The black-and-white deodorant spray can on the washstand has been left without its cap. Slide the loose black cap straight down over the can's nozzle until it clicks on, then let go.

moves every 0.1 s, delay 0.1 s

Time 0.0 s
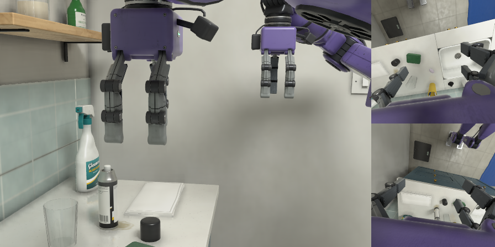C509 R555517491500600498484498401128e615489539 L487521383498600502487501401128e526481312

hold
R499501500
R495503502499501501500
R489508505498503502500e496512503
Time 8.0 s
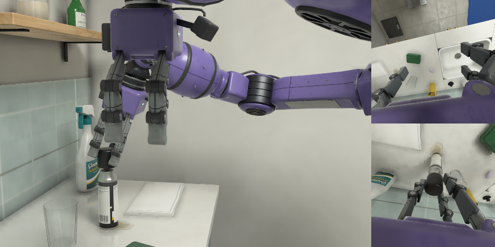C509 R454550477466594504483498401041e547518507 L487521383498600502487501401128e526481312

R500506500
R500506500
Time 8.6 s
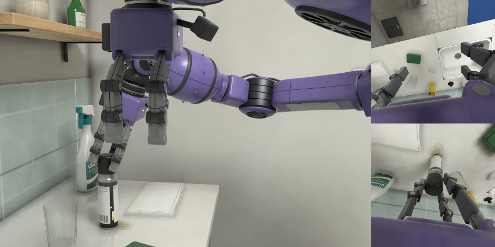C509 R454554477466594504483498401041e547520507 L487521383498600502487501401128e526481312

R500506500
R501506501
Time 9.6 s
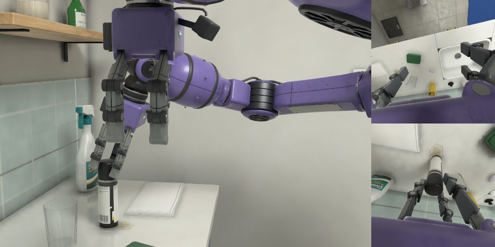C509 R455557477465594504483498401041e548522507 L487521382497600502487501401128e526481312

hold
hold
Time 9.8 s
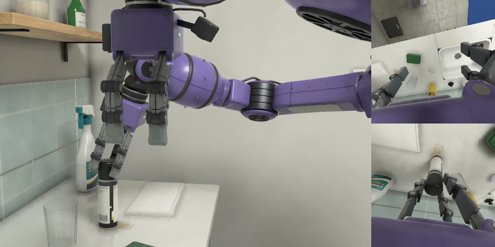C509 R454557477465594504483498401041e548522508 L487521383498600502487501401128e526481312

R500502500500500500500
hold
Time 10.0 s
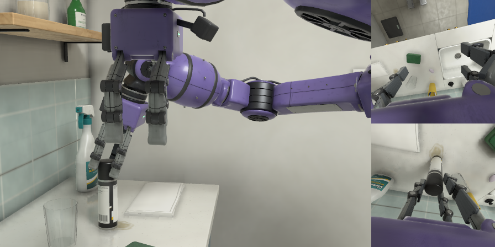C509 R454557477465594504483498401041e548522507 L487521383498600502487501401128e526481312

R500502500500500499533
hold
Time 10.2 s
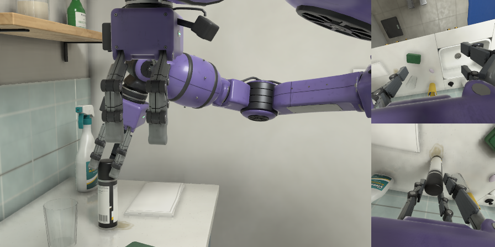C509 R454557477465594504483498401041e548522507 L487521383498600502487501401128e526481312

hold
hold
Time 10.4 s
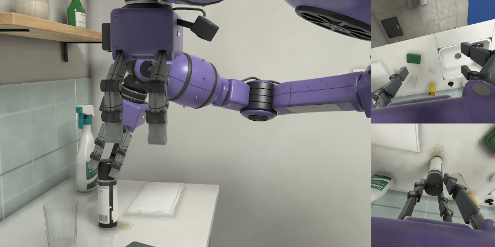C509 R454557477466594504483498401044e548522507 L487521383498600502487501401128e526481312

R500499500
hold
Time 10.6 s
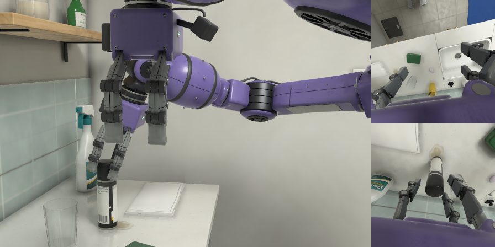C509 R454558477466594504483498401074e548522507 L487521383498600502487501401128e526481312

R500498500
R502494500
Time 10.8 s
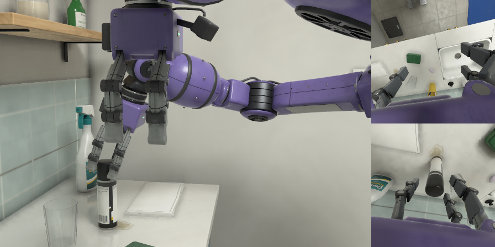C509 R454558477466594504483498401074e548522507 L487521383498600502487501401128e526481312

R505487499
R511478498
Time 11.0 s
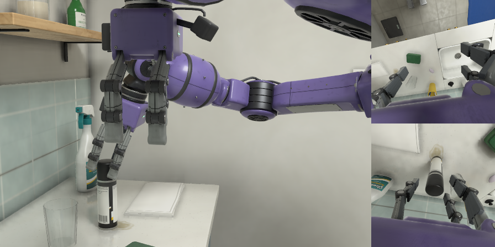C509 R455556477466594504483498401074e548521508 L487521383498600502487501401128e526481312

R518472497
R524470496
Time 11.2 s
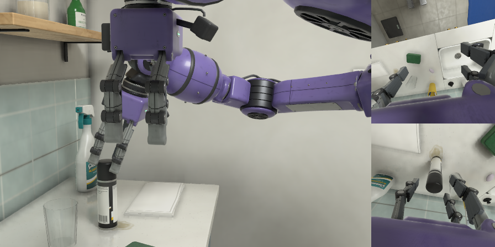C509 R457552477466594504483498401074e549520509 L487521383498600502487501401128e526481312

R526472496
R525477496
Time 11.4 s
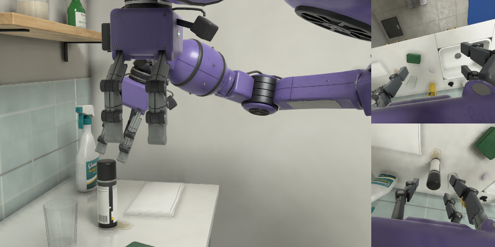C509 R462545476465594504483498401074e550518511 L487521383498600502487501401128e526481312

R522483496
R516489497
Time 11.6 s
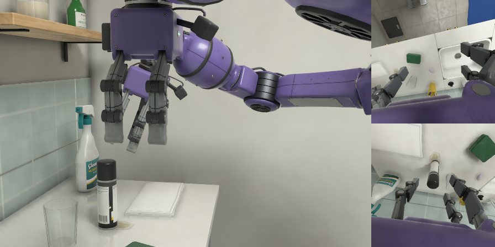C509 R467540475465594504483498401074e552516513 L487521383498600502487502401128e526481312

R510493499
R505497499
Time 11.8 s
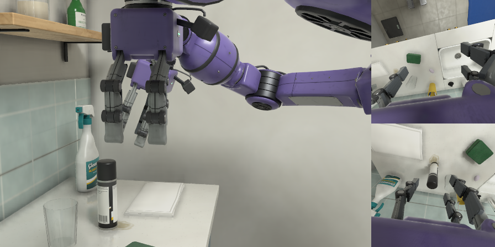C509 R471537474465594504483498401074e553515515 L487521383498600502487502401128e526481312

R502499500
hold
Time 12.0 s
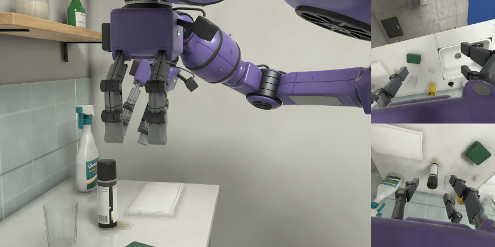C509 R473536474466594504483498401074e554515515 L487521383498600502487501401128e526481312

R500500500
hold
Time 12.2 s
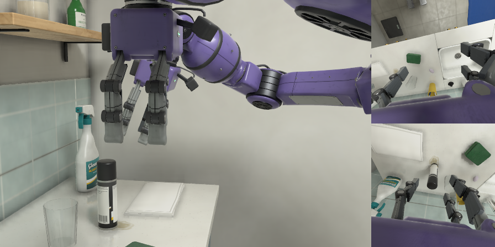C509 R473536474466594504483498401074e554515515 L487521383498600502487501401128e526481312

hold
hold
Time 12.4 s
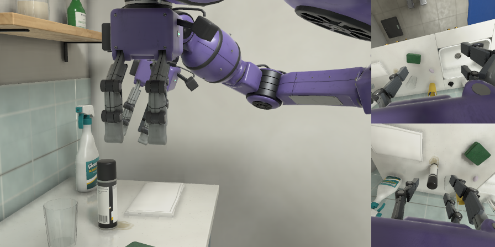C509 R473536474466594504483498401074e554515515 L487521383498600502487501401128e526481312

hold
hold
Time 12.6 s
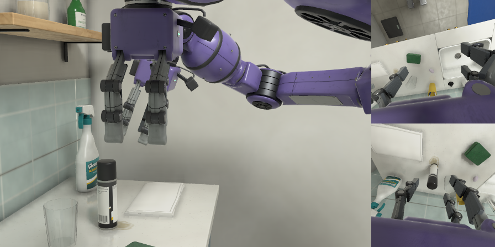C509 R473536474466594504483498401074e554515515 L487521383498600502487501401128e526481312

hold
hold
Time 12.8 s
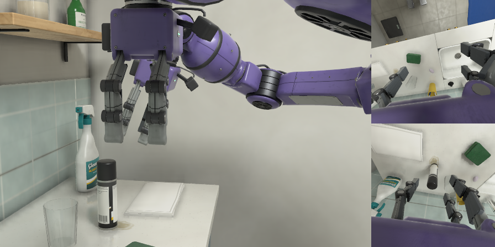C509 R473536474466594504483498401074e554515515 L487521383498600502487501401128e526481312

done
